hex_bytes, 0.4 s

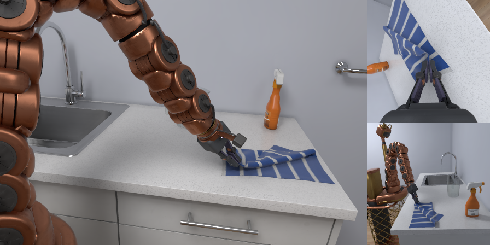R 155 366 650, 60 76 26, -52 62 -59, 2. Camera 1313, 2 37 93, 100 -4 0

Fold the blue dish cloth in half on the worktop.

81F89C8528337B6787FFF
